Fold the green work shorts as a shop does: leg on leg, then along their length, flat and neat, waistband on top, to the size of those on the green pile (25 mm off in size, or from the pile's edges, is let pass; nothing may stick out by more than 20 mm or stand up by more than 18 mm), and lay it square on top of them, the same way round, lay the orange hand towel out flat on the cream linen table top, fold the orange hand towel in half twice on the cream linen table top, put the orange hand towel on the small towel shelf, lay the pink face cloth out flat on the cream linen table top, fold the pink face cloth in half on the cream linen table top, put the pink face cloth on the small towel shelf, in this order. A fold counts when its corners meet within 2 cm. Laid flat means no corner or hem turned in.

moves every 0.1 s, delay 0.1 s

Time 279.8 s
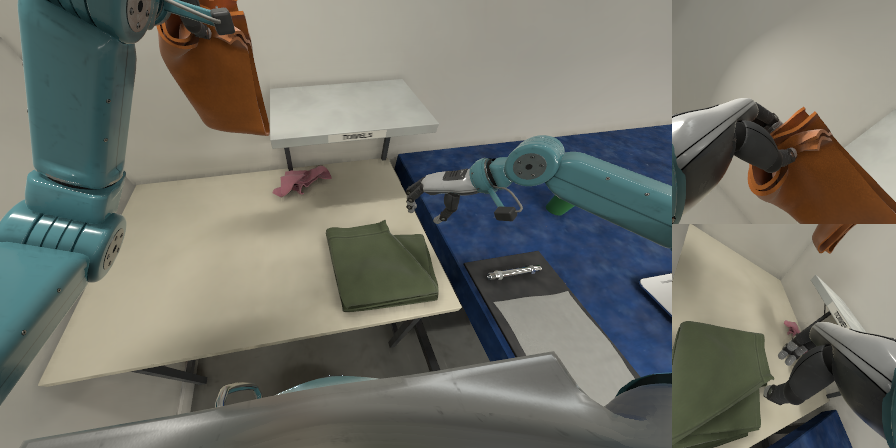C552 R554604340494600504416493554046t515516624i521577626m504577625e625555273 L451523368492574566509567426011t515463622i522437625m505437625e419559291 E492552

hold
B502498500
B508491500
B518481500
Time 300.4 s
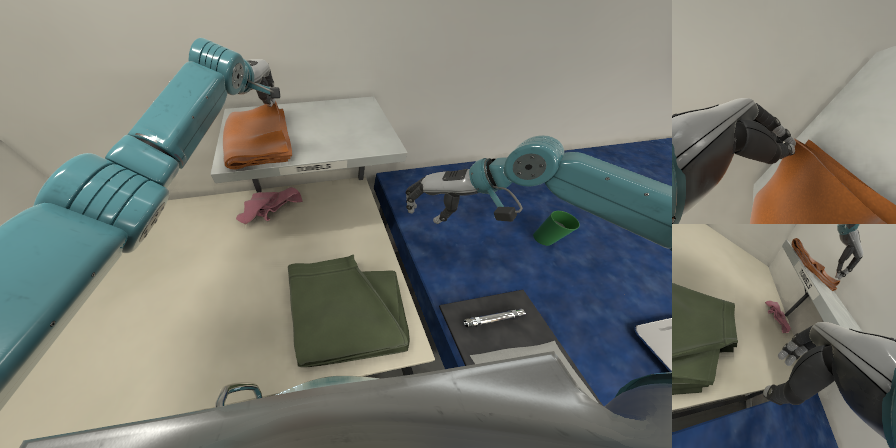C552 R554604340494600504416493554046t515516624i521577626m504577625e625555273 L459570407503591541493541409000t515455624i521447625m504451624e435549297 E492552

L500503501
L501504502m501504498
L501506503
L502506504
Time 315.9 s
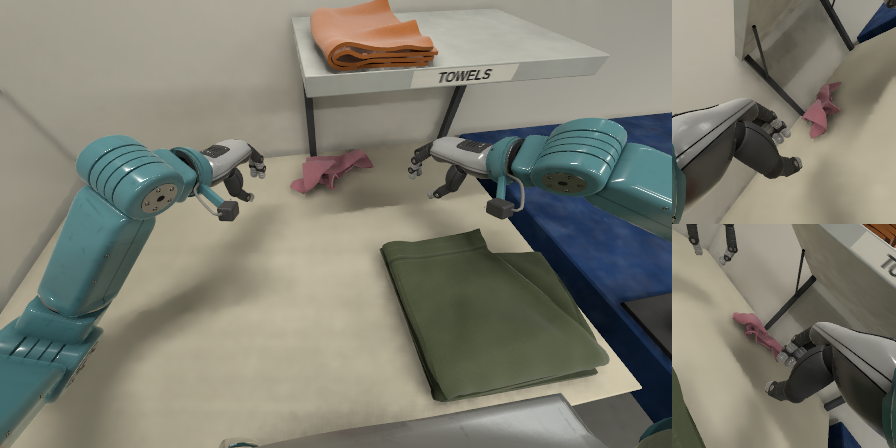C552 R545579339481594528448467579035t515521624i521572625m504572625e628552266 L463578337508595531475532409035t515478624i521428625m504428625e406584263 E492552

R483522535504510502500e473532523 L521513515498506500500
R483520537504510502500 L521513515498506500500
R483518538503510501500 L521512515498507501500
R483516538501509500500 L522512514497507501500
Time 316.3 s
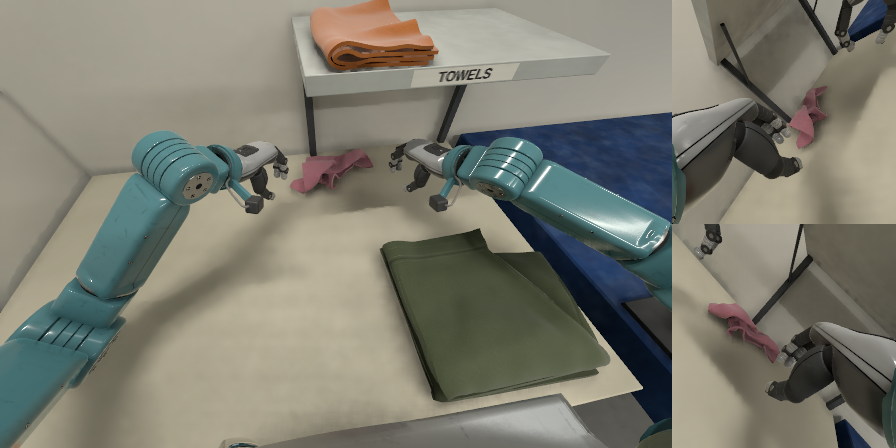C552 R538588354483592535460461583036t515521624i521572625m504573625e617565275 L472584343510596527466529410036t515479624i521428625m504428625e412584267 E492552

R484514538499508499500 L522512514497507501500
R485512539497507499500 L522512515498508501500
R485511539497506498500 L522512514498508501500
R486509537497505498500 L521511513498507501500
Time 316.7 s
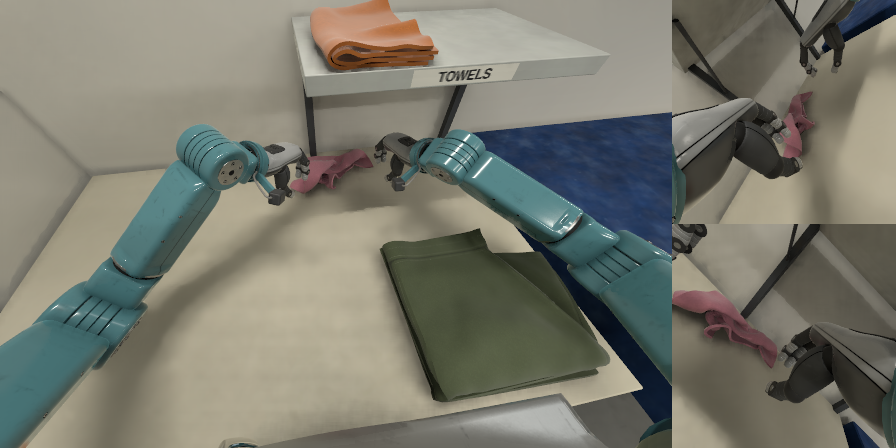C552 R532594370487593534469464588036t515521624i521572625m504573625e602573285 L481589349511597522456524414036t515479624i521428625m504428625e419582272 E492552

R488507533497504498500 L518510512498506501500
R491504526497504499500 L514508509499505500500
R493503519498503499500 L510505506499503500500
R496501511 L505502503
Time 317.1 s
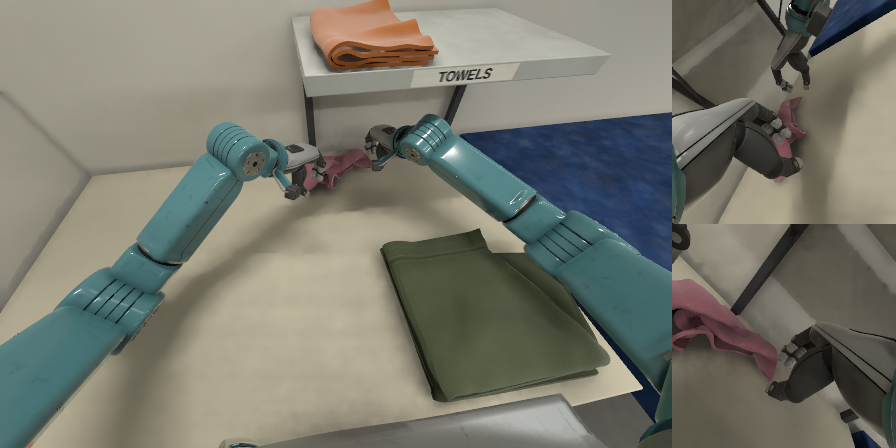C552 R528597383491595530474469591036t515521624i521572625m504573625e589572294 L488593354511598518448521417036t515479624i521428625m504428625e425580276 E492552

L502500501500501500500
hold
L500500500
Ri500501500
R500501501499501500500t500504500i500498500m500499500
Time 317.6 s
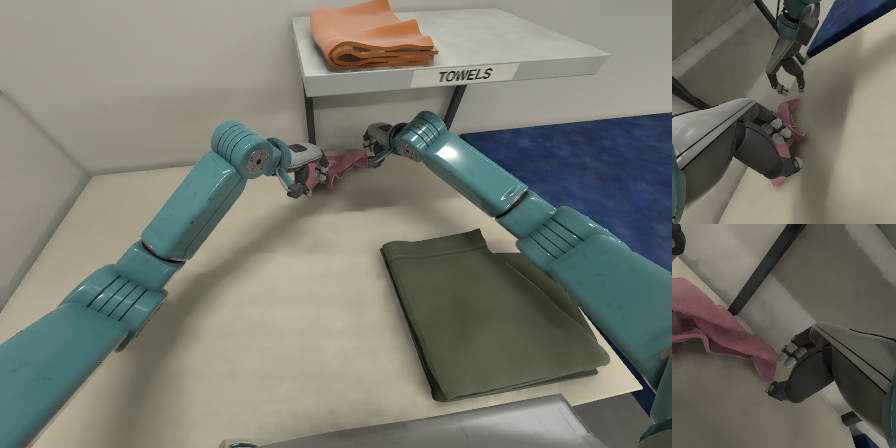C552 R527597385492595530474469592036t515521624i521572625m504573625e586571295 L489593354511598517447521418036t515479624i521428625m504428625e426579277 E492552

R499502502498502500500t500501500i500499500
R497503504497504500500t500503500i500498500
R497504505496505499500t500498500i500501500
R496505506495505499500
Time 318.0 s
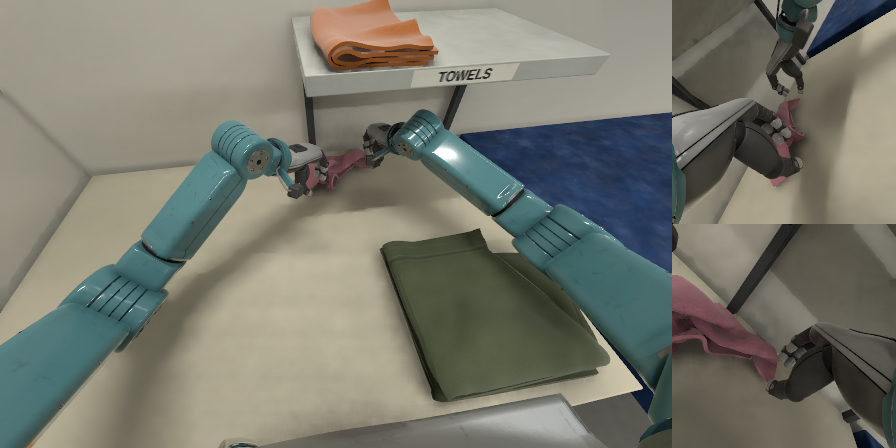C552 R527598386493596528477472593033t515523624i521571625m504572625e584571296 L490593354511598517447521418036t515479624i521428625m504428625e426579277 E492552

R497506506495506499500
R497507506495506499500
R497508506495506499500
R498509506494506499500
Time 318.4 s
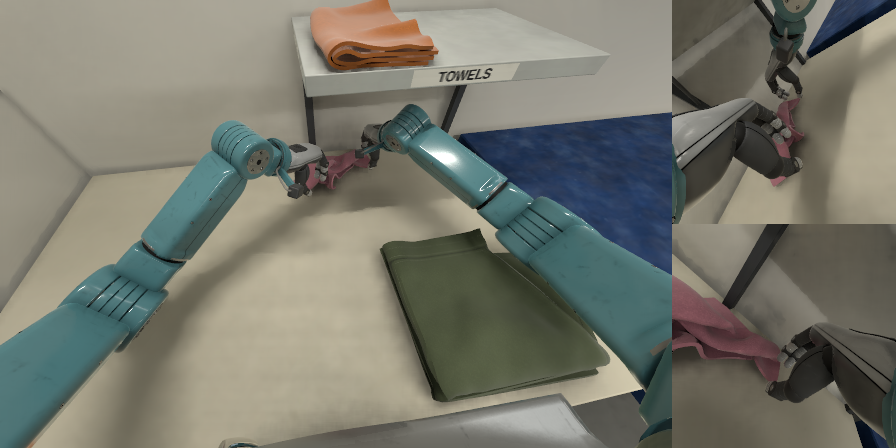C552 R525601388496598521485479597035t515522624i521572625m504572625e578570299 L490593354511598517447521418036t515479624i521428625m504428625e426579277 E492552

R499509506494506499500
R499509505495505499500
R499509504496504499500
R500507503497502499500
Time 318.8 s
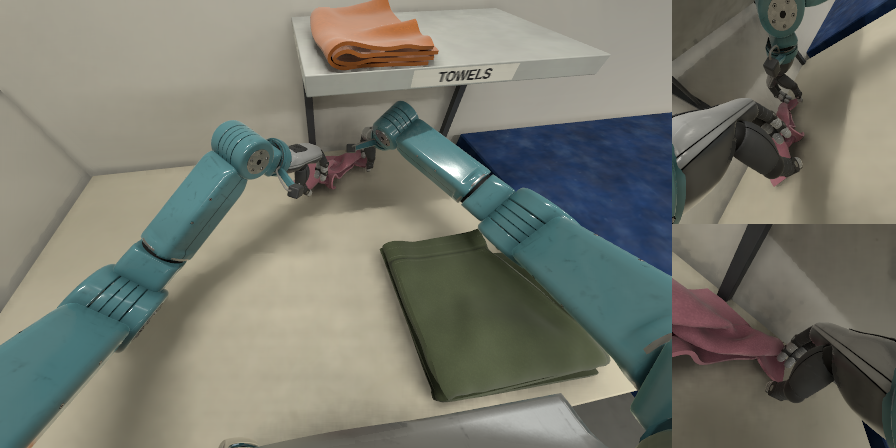C552 R525605390499599512493488599035t515521624i521572625m504572625e571568302 L490593354511598517447521418036t515479624i521428625m504428625e426579277 E492552

R500505502497501500500
R500503501498501500500
hold
Rt500501500
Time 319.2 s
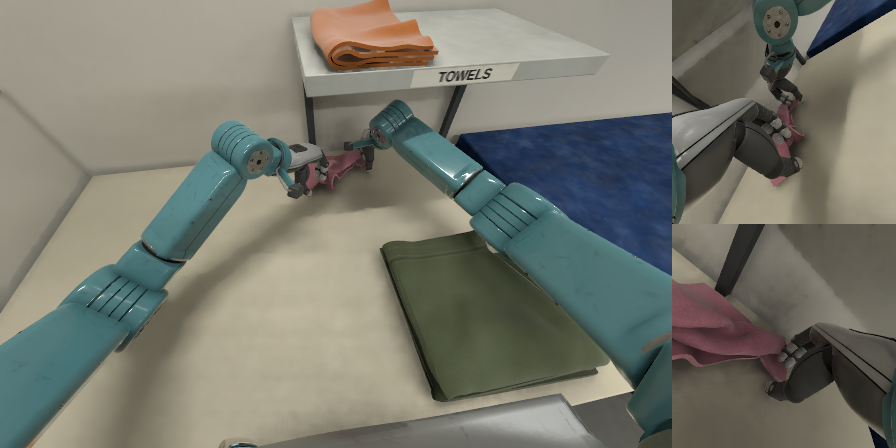C552 R525607391499600508496492600035t515521624i521572625m504572625e568566303 L490593354511598517447521418036t515479624i521428625m504428625e426579277 E492552

hold
R500502500501500500500t500502500i500498500m500498500
R499503501502500500500t500504500i500496500m500496500
R499503502503500500500t500501500i500499500m500499500
Rt501506500i500498500
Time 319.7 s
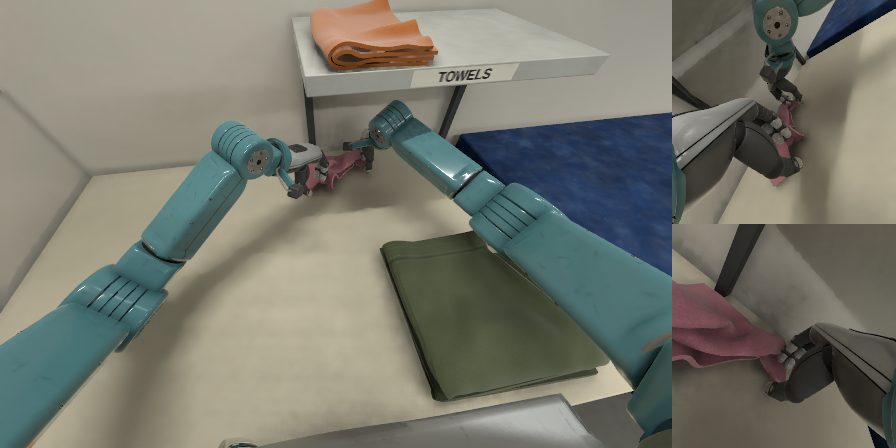C552 R524607391500600510496490599033t514521624i521570625m504569625e568567303 L489593354511598517447521418036t515479624i521428625m504428625e426580278 E492552

Rt502513498i500495499m500498499
R500504501t502520496i499490498m500495499
Rt502519495i499490497m500494498
Rt501509498i500494499m500496500
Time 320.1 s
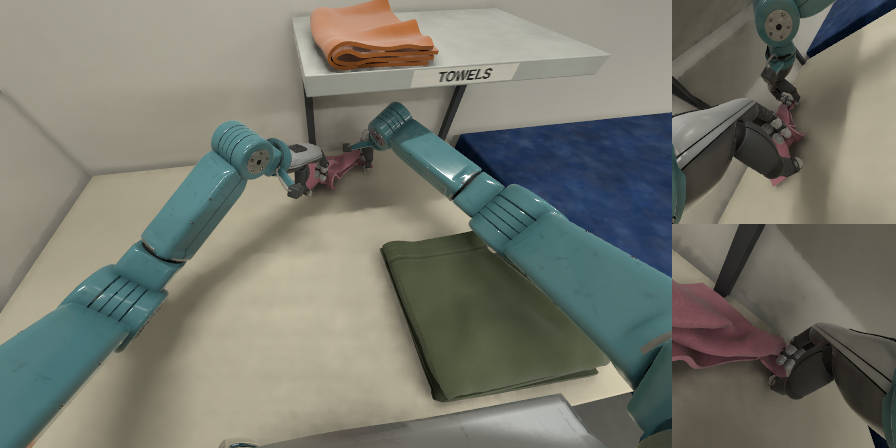C552 R524607392500599511496489599015t516534622i521563624m504566624e568567302 L489593354511598517447521418036t515479624i521428625m504428625e426580277 E492552

R500501500501500500500t500506499i500495499m500496500
R500500501502500500500t500504499i500495499m500496500e504499500
R500501501502500500500t500506498i500494499m500495499e504499500
Rt500504499i500496499e502500499
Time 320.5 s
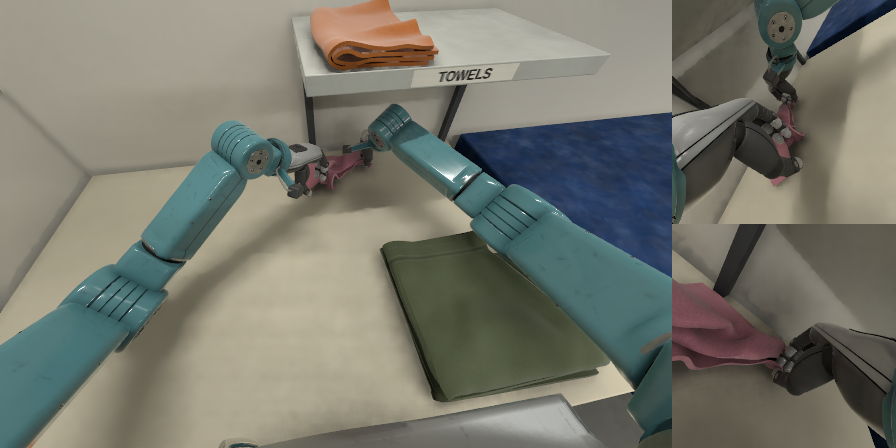C552 R524607392500599513496487599004t517541621i521558623m504562624e569567302 L490593354511598517447521418036t515479624i521428625m504428625e426579277 E492552

Rt499501500i500498500m500498500
Rt499499501i500499500
Rt499497502i500500501m500500501
R500501500502500500500t500501500i500498500m500498500
R501501501504500500500t501509497i500493498m500496499
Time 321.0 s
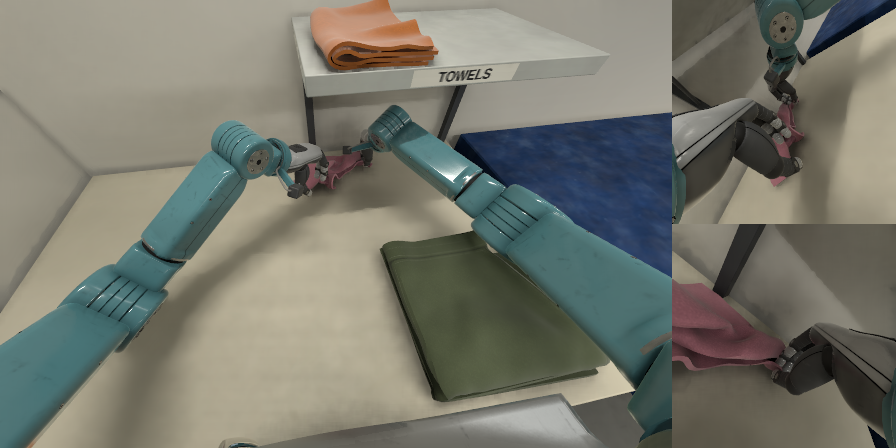C552 R524607392500599514496486599004t516539622i521558624m504560624e569567302 L489593354511598517447521418036t515479624i521428625m504428625e426580277 E492552

R501501501504500500500t501511496i500493497m500495498
Ri500493498
R500501500501500500500m500497499
Rt500509497
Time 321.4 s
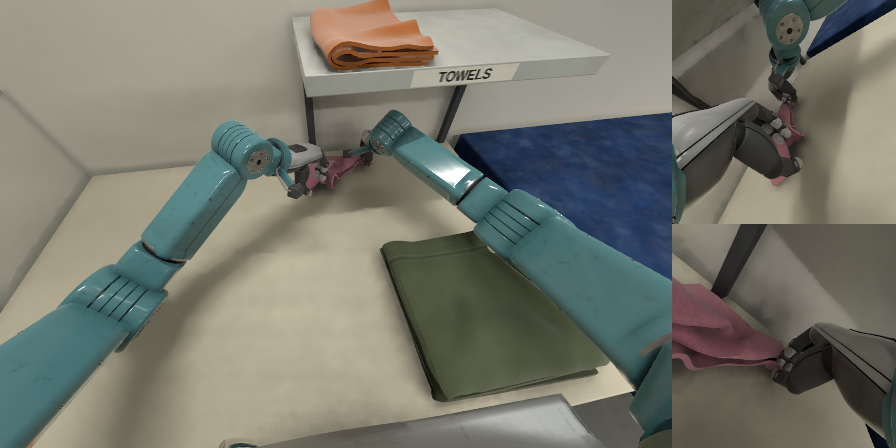C552 R525607392500598518496482598001t517541622i521556624m504557623e570568302 L489593354511598517447521418036t515479624i521428625m504428625e426580277 E492552

Rt500508497i499494498
Rt500507498i499495499m500498500
Rt499505499i500496499
Rt499504499i500497499m500499500
Rt499502499i500498499m500499500
Rt499500500i500499500
Rt499499500m500500501
Rt499501500i500498500m500499500
Rt500507498i500495498m500497499
Rt501513496i499491497m500495498
Rt501514495
hold
Ri500490496m501496498
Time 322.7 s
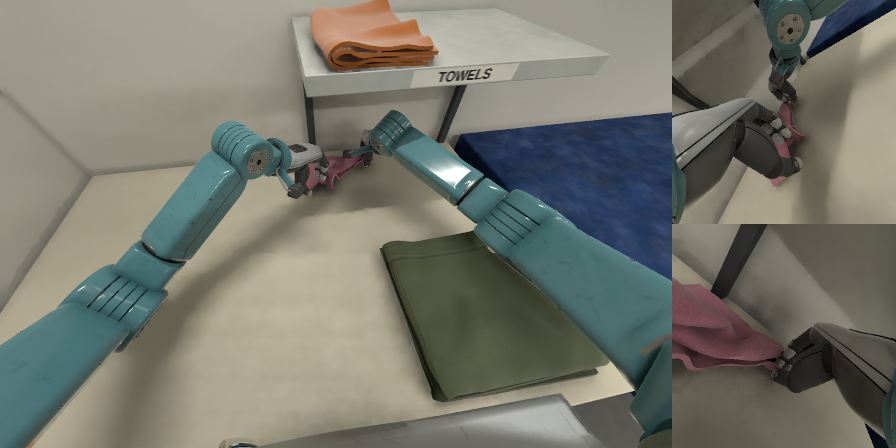C552 R525607392500598518496482598000t517541623i521556625m504555624e570569301 L489593354511598517447521418036t515479624i521428625m504428625e426580277 E492552

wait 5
Rt500514495
hold
hold
R499499499501500501500m500495498 L495499499500498499500e494498499
R500496498503500501500 L490497497499496498500e488497498
R500492495505500500500 L485495494498495497500
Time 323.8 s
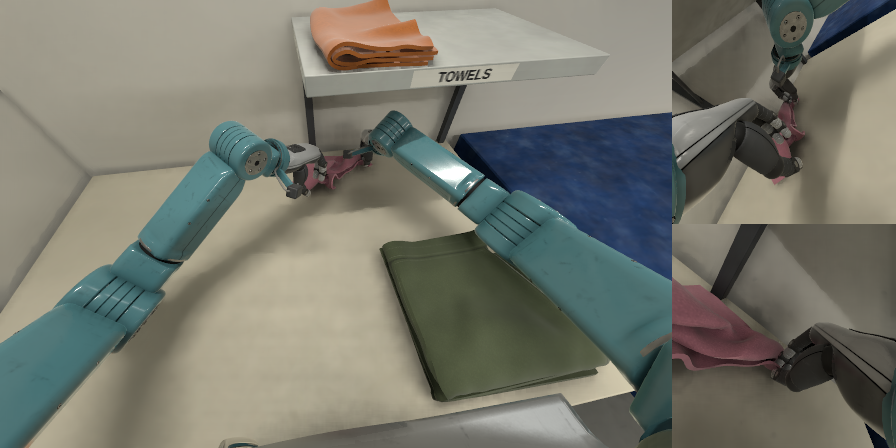C552 R524607392499598519496480598000t517541623i522556625m505554624e571569301 L488593354512598517449521416036t515479624i521428625m504428625e425579277 E492552

R501489493506500500500 L482494491498494496500
R500488490506499500500 L478493489497493495500
R500487488506499500500i499489496 L475492488495492494500
R500489485505499500500 L474493487495492492500
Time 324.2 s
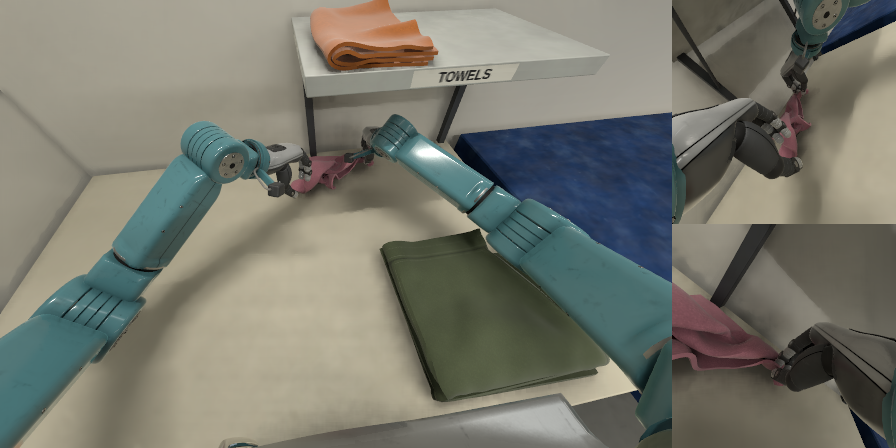C552 R525602389499596528495472596000t517542623i522556625m505552623e576571299 L480590350517597515459521411036t515479624i521428625m504428625e419580274 E492552

R500489484505499501500 L475494486495493492500
R499490482505498501500 L475495485495493493500
R499490481505498500500t500514495 L475495485495493492500
R498490480504498500500 L475495485495493491500
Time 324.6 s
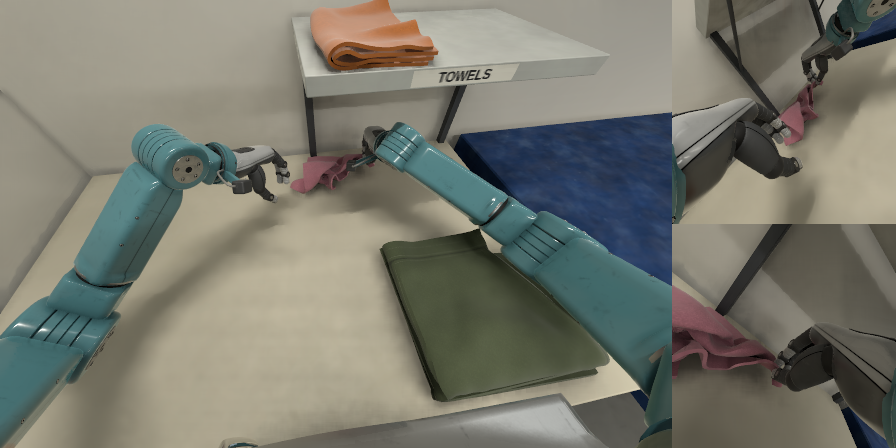C552 R524597382497593535493464593000t517542623i522556625m505552623e582574296 L469588344526596510471518406036t515479624i521428625m504428625e411583268 E492552

R497490479503498501500 L476495486495493490500
R498490478503497500500e513501494 L477496486495493490500
R497490477503497500500m500498499e513500494 L477497486496492489500
R496489475502497500500 L477497486496492489500
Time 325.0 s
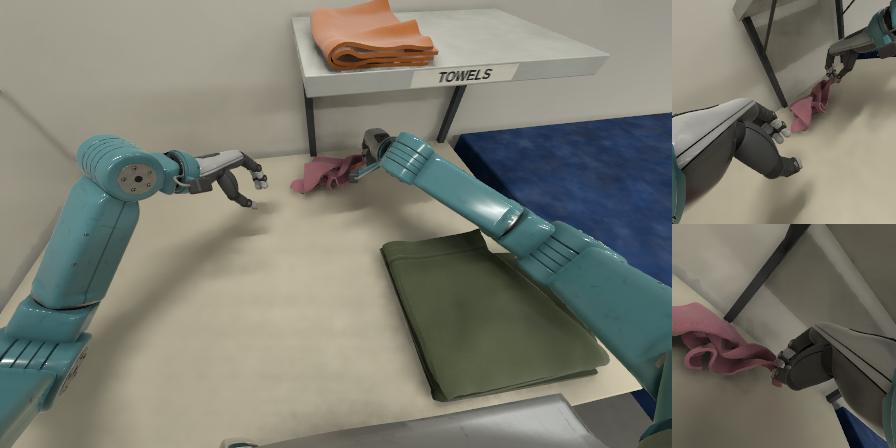C552 R523593373496591541490459591000t517542623i522557625m505552623e587576292 L460585337540592508484515402036t515479624i521428625m504428625e404585260 E492552

R495490474502497500500i498488495 L477496486496493489500
R495491475502497501500t500514494 L479497487496493490500
R495492477502498501500 L483498488496494491500
R496494482502498500500 L487499490497495493500
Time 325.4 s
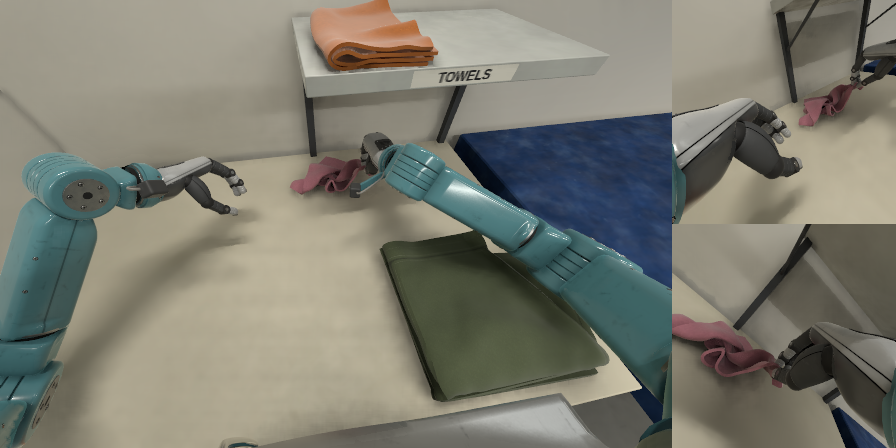C552 R521588362493590544487456589000t516542623i521557625m505552623e591577289 L451584332553585508497511401036t515479624i521428625m504428625e399587251 E492552

R497496487 L490499494498497495500
R499498493m500498500 L495500497
hold
R500500500 L500500500
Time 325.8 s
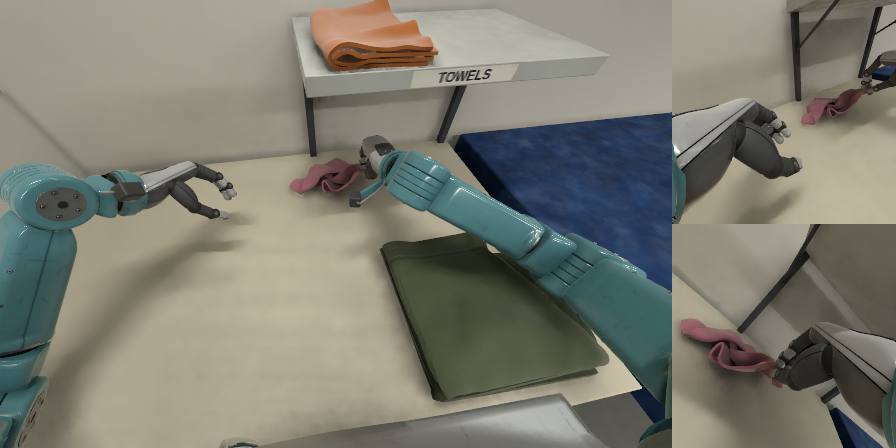C552 R520587357493589545485455588000t516542623i521557625m504551623e592578288 L448583329558581508501509400036t515479624i521428625m504428625e397588246 E492552

Rm500498499
Ri500487495 L500500500500499500500
R498499498
R496498494500499500500 L499501500
R494496488500497500500 L498502499
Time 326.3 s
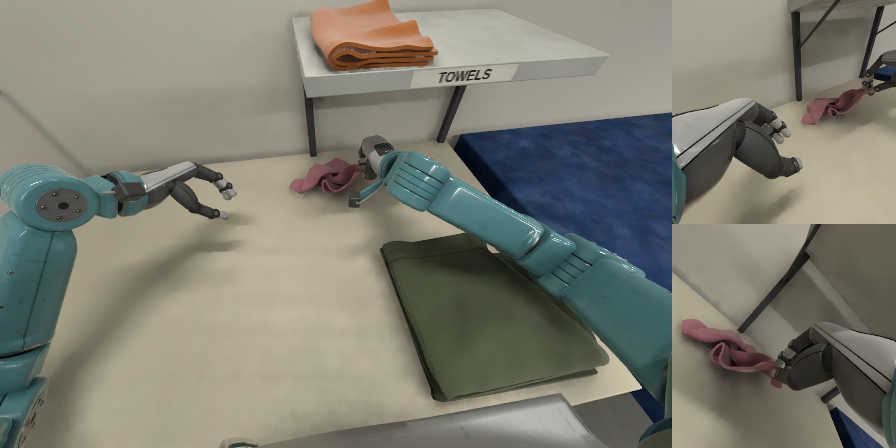C552 R519587357492589545485455588000t517542623i522557625m504551623e592578288 L447583329558581508502509400036t515479624i521428625m504428625e396588246 E492552

R491495483500496500500 L497502499
R489493481500496500500 L496503498499499499500
R486491479500495500500e497498504 L495504498
R485490478500494500500 L495504498499499499500
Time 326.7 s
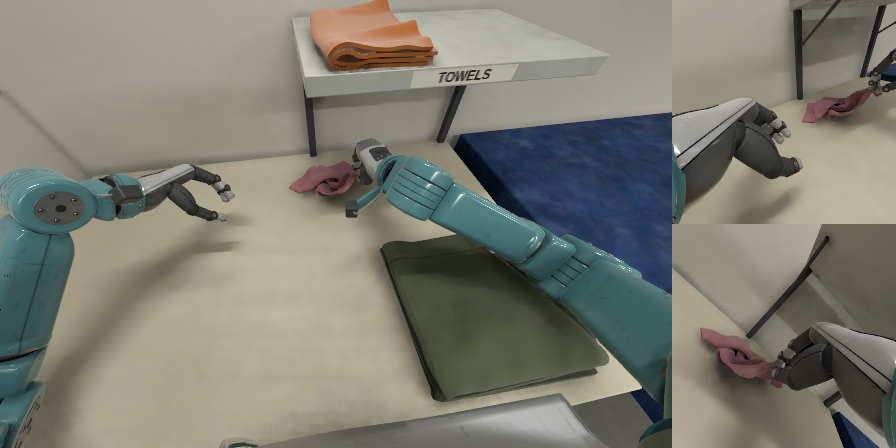C552 R515584350490589544480455587000t517543623i522557625m504551623e591579288 L446584329558581508503508400036t515479624i521428625m504428625e396588245 E492552

R485489479500495500500 L495503499
R483489480499495500500 L495503499500499500500
R482488481499494500500 L495503498499499500500
R482487482499494499500 L495503498499499499500
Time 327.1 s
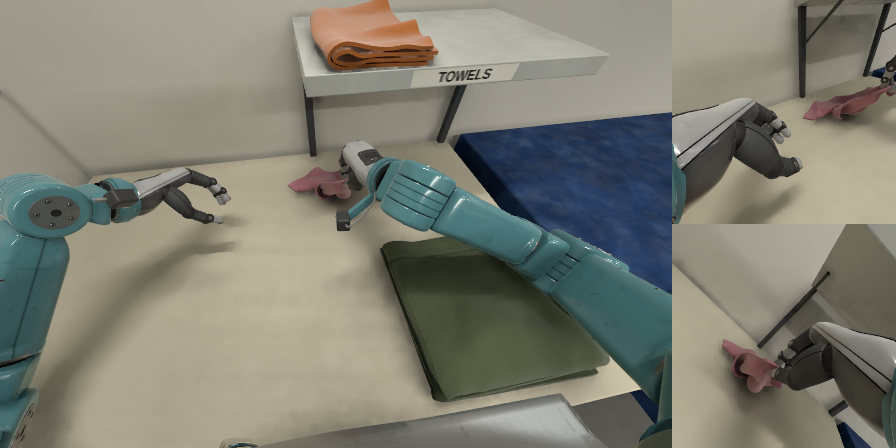C552 R508579341486589543473455585000t517543623i522557625m504550623e588578290 L444586328558581508504507400036t515479624i521428625m504428625e395589243 E492552

R481486483499494499500 L495502499
R480486484498494500500 L495502499500499499500
R480485485498494500500 L496503499499498499500
R480484487498494499500 L496503498
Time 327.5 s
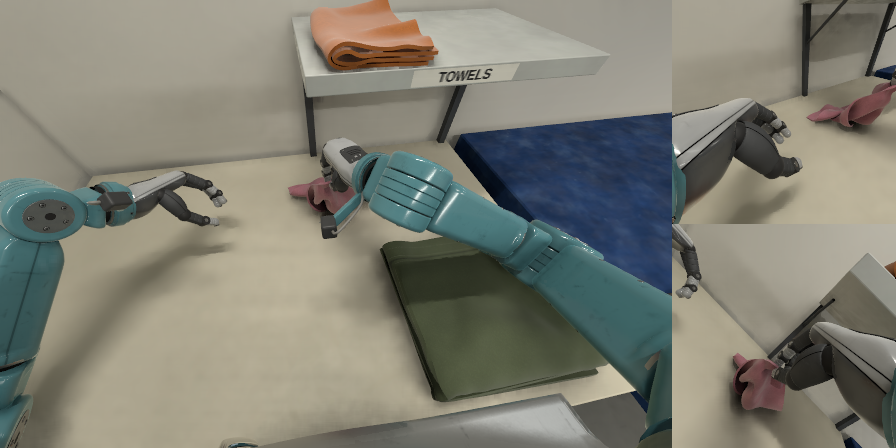C552 R500573333483590540466457583000t517543623i522557625m504550623e582577294 L442587327560580508506506400036t515479624i521428625m504428625e395589241 E492552

R480483489498494499500e480488512 L495503498
R481481491498495499500e480486512 L495503499500499499500
R481480492498495499500e479486512 L495503499500498499500
R482480493498495499500 L495503498500498499500
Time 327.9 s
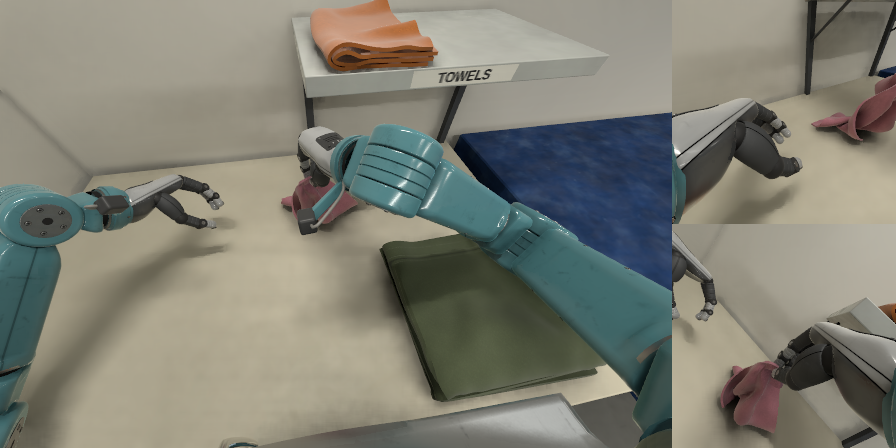C552 R491566329482591536458460581000t516543623i522557625m504550623e573573299 L440588327560579509508505400036t515479624i521428625m504428625e394589239 E492552

R484481494498495499500 L495503498
R487483496499496500500 L496502499500499500500
R490487498499497500500e491486507 L498501499500499500500
R494491499e497487506 L499501499
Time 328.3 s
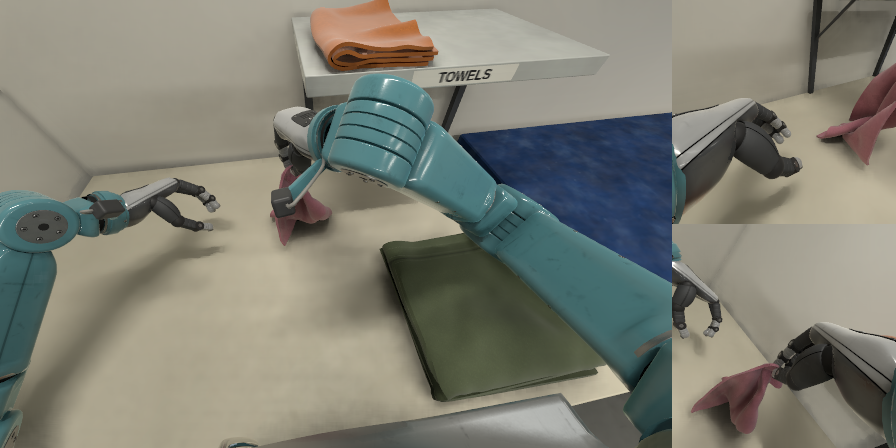C552 R485558326480592533453462579000t516543623i522557625m504550623e564567303 L438589326561579510510505401036t515479624i521428625m504428625e394589237 E492552

hold
hold
hold
hold
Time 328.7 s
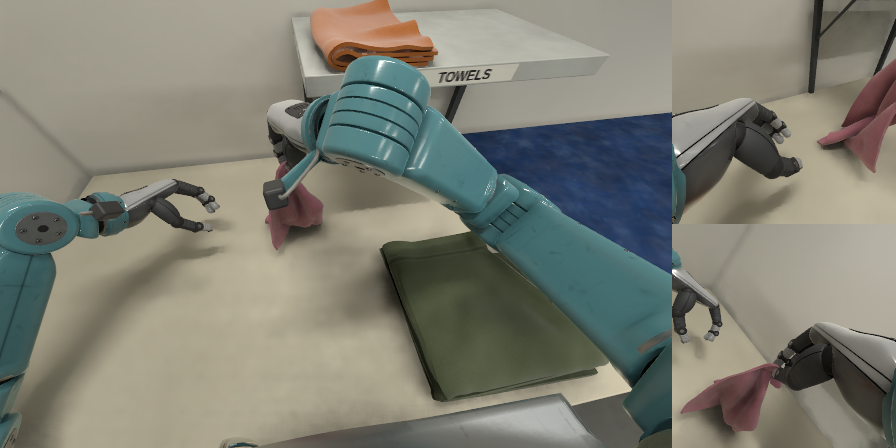C552 R484557326480593532452462579000t516543623i522557625m504550623e564564304 L438589326561579510510505401036t515479624i521428625m504428625e394590236 E492552

hold
R500496500e497500497 L500495500e497494499
R500488499e493498493 L500488500e495485498
R500480498e492492490 L500480499501499500500e495477497
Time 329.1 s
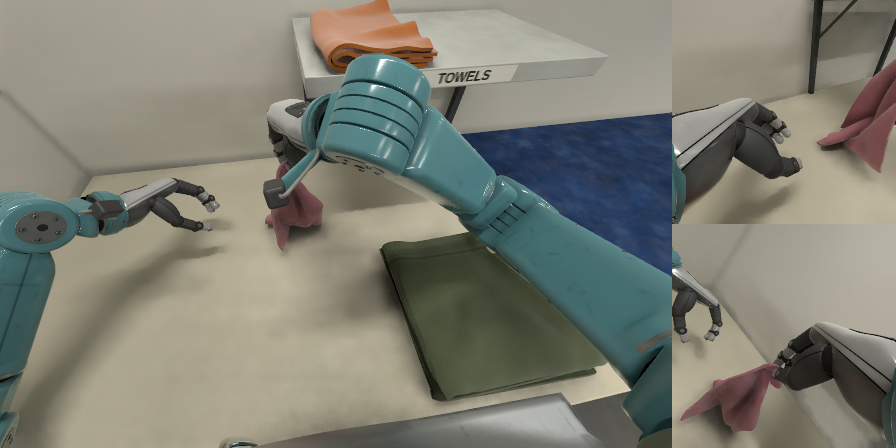C552 R484556327480593532452462579000t516543623i522557625m504550623e563565304 L438589327561579510510505401036t515479624i521428625m504428625e393590236 E492552

R500475499501500500500e492487489 L500475499e496473497
R500473500e492483490 L500473500e497471499
R500476500e495483490 L500476500e498473499
R500480500e497484490 L500480500e500476498
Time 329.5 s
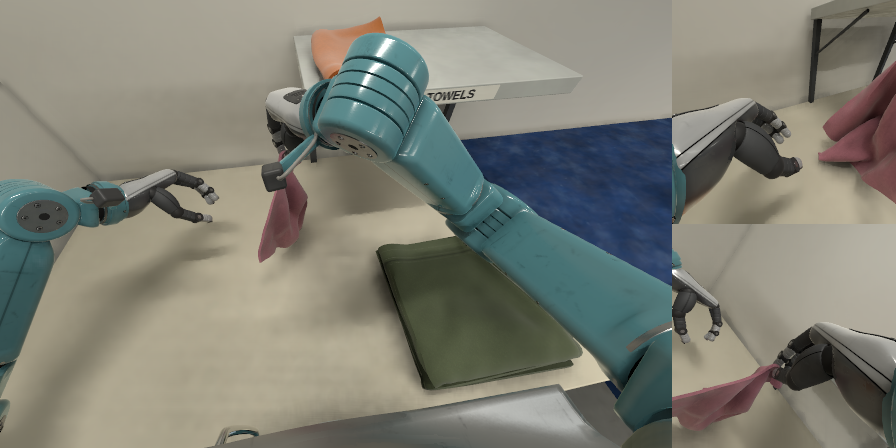C552 R483554330480592533452462579000t516543623i522557625m504550623e559568304 L437587330561579512511506401036t515479624i521428625m504428625e391588240 E492552

R500480500e497484491 L500480500e500476498
R500480500e498483491 L500481500e500476498
R500480501e497483491 L499480500e500476498
R500481501e497484491 L499481500e500477498
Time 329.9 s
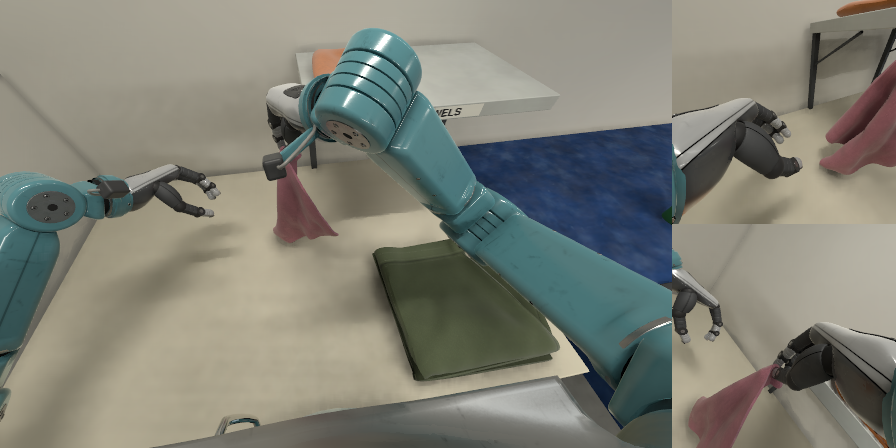C552 R483555334480592533452462579000t516543623i522557625m504550623e557570304 L437587334561579511511506401036t515479624i521428625m504428625e390586243 E492552

R500483501e496486490 L500482500e500477498
R500487500e496489488 L500487501e501478497
R500493501499500500500e496496490 L500494501499500500500e501485498
R500499501e497500495
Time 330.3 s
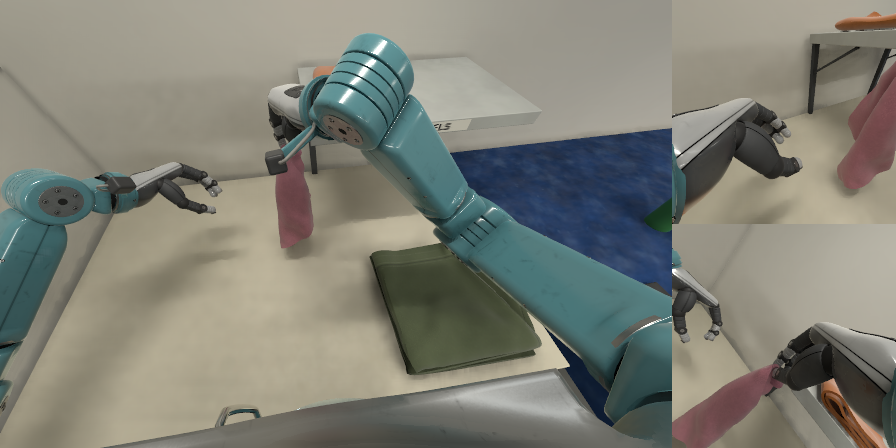C552 R482557337480592532452462579000t516543623i522557625m504550623e555573303 L436589338560579511511506401036t515479624i521428625m504428625e390585245 E492552

Re498502499
hold
hold
hold
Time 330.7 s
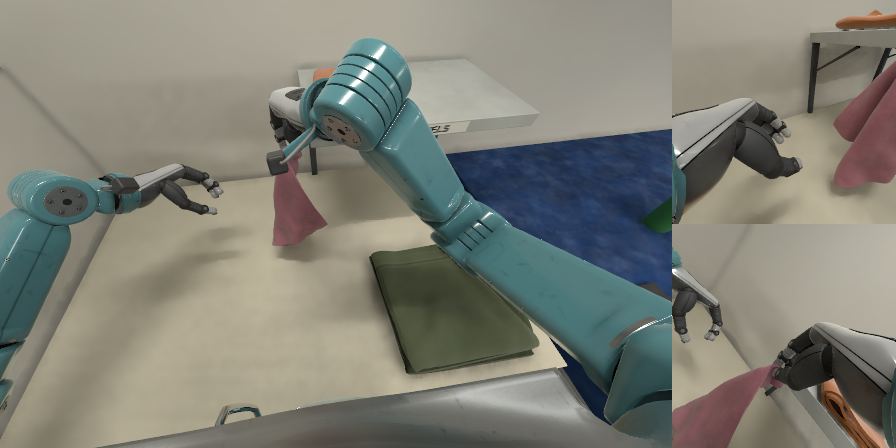C552 R482558338480593532452463579000t516543623i522557625m504550623e555574301 L436590338561579511511505401036t515479624i521428625m504428625e390584245 E492552

hold
hold
hold
hold
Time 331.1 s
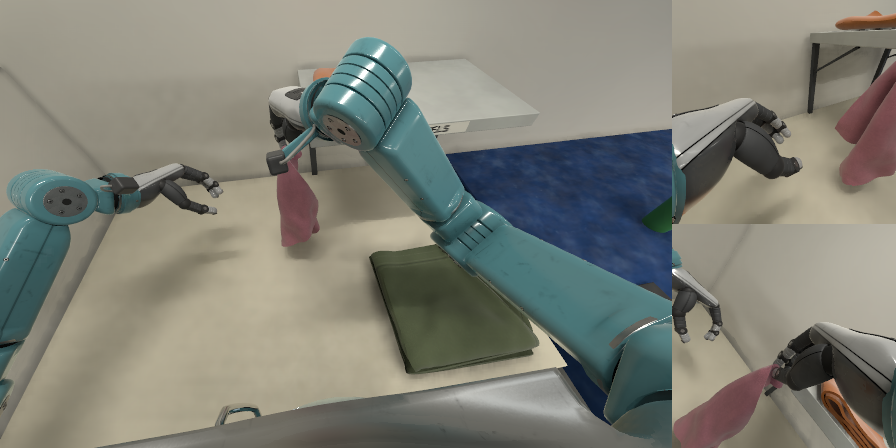C552 R482557338480593532452463579000t516543623i522557625m504550623e555574301 L436590338561579511511505401036t515479624i521428625m504428625e390584245 E492552

hold
hold
hold
hold
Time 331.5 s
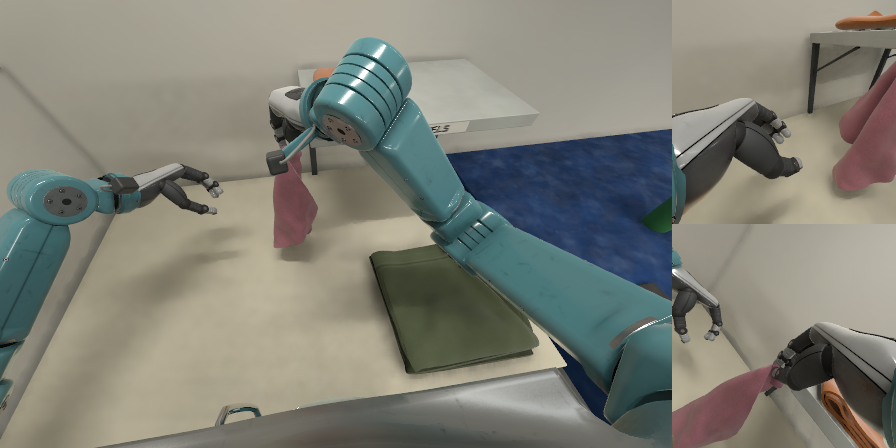C552 R482557338480593532452463579000t516543623i522557625m504550623e555574301 L436590338561579511511505401036t515479624i521428625m504428625e390584245 E492552

hold
hold
hold
hold
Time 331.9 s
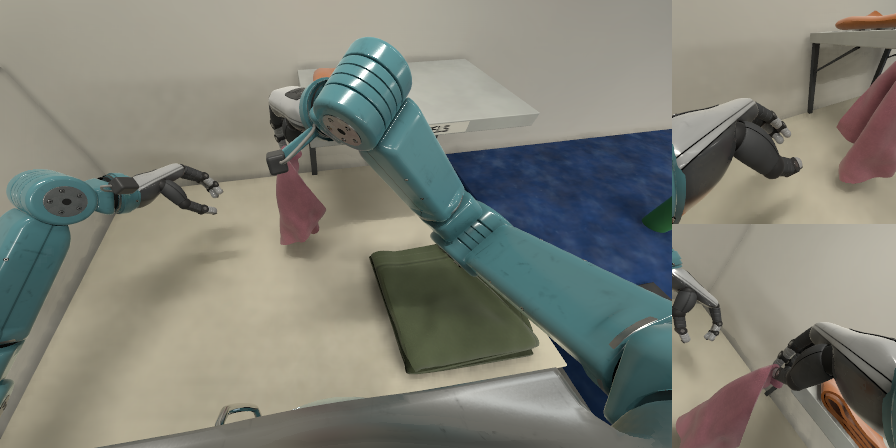C552 R482557338480593532452463579000t516543623i522557625m504550623e555574301 L436590338561579511511505401036t515479624i521428625m504428625e390584245 E492552

hold
hold
hold
hold
